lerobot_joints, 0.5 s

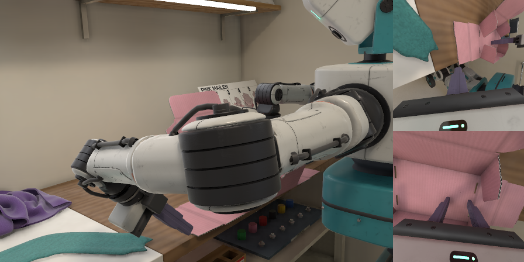R joints 84 28 -83 116 86 -96 87, 371 -72 15, 2 0 -100, 1 -100 0, 56. L joints 61 98 -73 109 137 -75 -2, 318 333 43, -2 -71 -71, -1 -71 71, 0. Torso joints 305. Base. Camera -168 806 380, 67 -72 -20, -74 -67 -4
{"right_j1.pos": 84.0, "right_j2.pos": 28.1, "right_j3.pos": -82.8, "right_j4.pos": 115.8, "right_j5.pos": 86.1, "right_j6.pos": -96.0, "right_j7.pos": 86.7, "right_grip.pos": 44, "left_j1.pos": 61.3, "left_j2.pos": 98.4, "left_j3.pos": -72.6, "left_j4.pos": 108.6, "left_j5.pos": 136.6, "left_j6.pos": -75.0, "left_j7.pos": -1.6, "left_grip.pos": 0, "t1.pos": 304.8, "forward.pos": 0.0, "left.pos": 0.0, "turn_left.pos": 0.0}

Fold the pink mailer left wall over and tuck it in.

{"right_j1.pos": 83.1, "right_j2.pos": 28.3, "right_j3.pos": -83.6, "right_j4.pos": 117.5, "right_j5.pos": 85.8, "right_j6.pos": -95.6, "right_j7.pos": 86.3, "right_grip.pos": 44, "left_j1.pos": 61.3, "left_j2.pos": 98.4, "left_j3.pos": -72.6, "left_j4.pos": 108.6, "left_j5.pos": 136.6, "left_j6.pos": -75.0, "left_j7.pos": -1.5, "left_grip.pos": 0, "t1.pos": 304.2, "forward.pos": 0.1, "left.pos": 0.0, "turn_left.pos": 0.0}
